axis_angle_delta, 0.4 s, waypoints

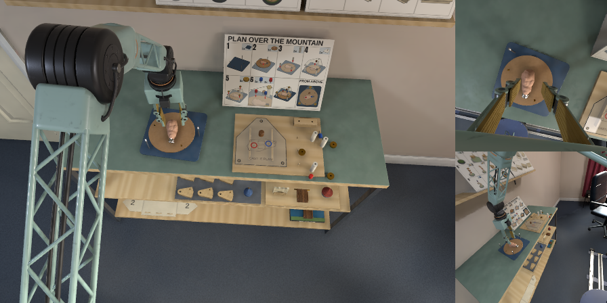R 913 -49 916, 1 0 -100, 12 -99 1, 62. Base. Camera 219 -289 2021, 46 2 -89, 6 -100 1

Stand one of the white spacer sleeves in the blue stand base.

position: -0.2 -15.8 3.4; rotation: 0.05 0.34 0.94 2.3
base: 0.0 0.0 0.0
